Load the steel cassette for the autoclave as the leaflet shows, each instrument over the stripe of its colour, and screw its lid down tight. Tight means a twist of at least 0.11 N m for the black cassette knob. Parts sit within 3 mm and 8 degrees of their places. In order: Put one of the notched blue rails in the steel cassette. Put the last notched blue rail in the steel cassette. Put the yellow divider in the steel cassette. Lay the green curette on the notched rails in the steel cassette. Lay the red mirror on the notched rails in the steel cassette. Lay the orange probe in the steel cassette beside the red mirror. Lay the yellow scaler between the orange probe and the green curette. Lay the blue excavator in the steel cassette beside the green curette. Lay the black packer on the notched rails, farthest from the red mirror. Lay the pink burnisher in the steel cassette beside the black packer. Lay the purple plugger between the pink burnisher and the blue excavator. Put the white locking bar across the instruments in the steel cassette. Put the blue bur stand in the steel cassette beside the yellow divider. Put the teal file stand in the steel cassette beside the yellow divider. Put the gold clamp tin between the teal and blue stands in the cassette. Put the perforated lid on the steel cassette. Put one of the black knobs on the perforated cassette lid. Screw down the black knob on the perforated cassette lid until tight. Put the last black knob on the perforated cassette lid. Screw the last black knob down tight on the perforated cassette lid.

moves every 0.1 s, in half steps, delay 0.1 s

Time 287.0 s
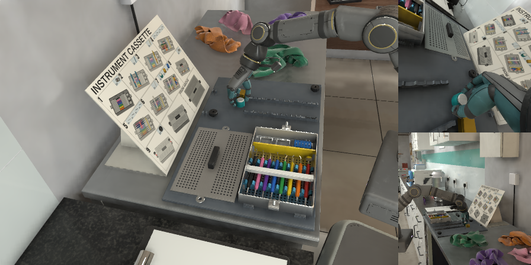C542 R516655459507600501408507461019t513517605i513561605m505536562e599589427

Ri500494500
Rt500502499i500498499
Rt500505498i501494498m500500499
Rt500510497i501491497m500500497
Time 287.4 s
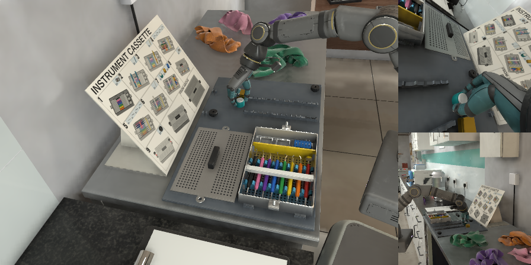C542 R516655459507600501408507461014t513520605i513558606m505536562e599589427

Ri501490498
Rm500500497
Rm500500497
hold
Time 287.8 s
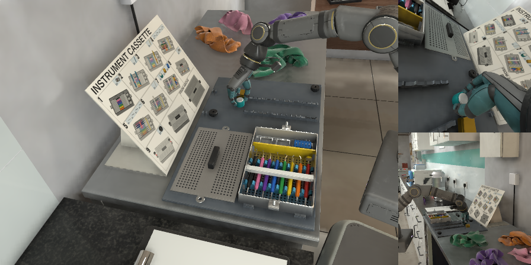C542 R516655459507600501408507461013t513521604i513557605m506536559e599589427

Rm500500497
hold
Ri501492498
Rt500504499i500496499
Rt500499500i500501500m500500501
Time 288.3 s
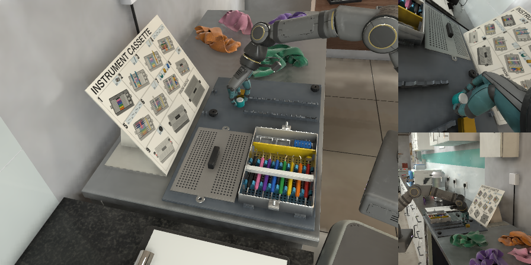C542 R516655459507600501408507461013t513521604i513557605m506536555e599589427

hold
Rt500498500i500502500
Ri500501500
hold
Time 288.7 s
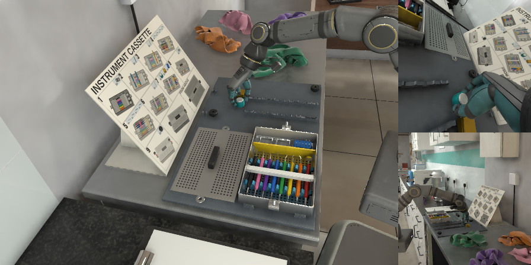C542 R516655459507600501408507461016t513519604i512559605m506536556e599589427

R501500502i500501500m500500501
R501502502m500500503
Rm500500504
R501504502m500500504
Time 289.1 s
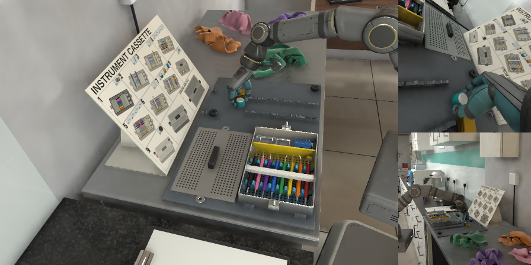C542 R517655459507600501408507461017t513519604i512560605m506536558e599589427

Ri500498500m500500504
Rt500504500i500494500
hold
Ri500494500
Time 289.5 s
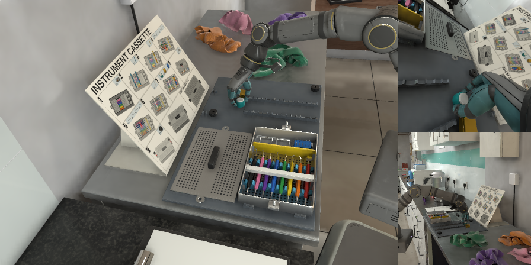C542 R517656459507600501408507461015t513520604i512558606m506536562e599589427

Ri501496499m500500499
Rt501507499i502492498m500500498
Rt501509498i502490497m500500497
Rt501510498
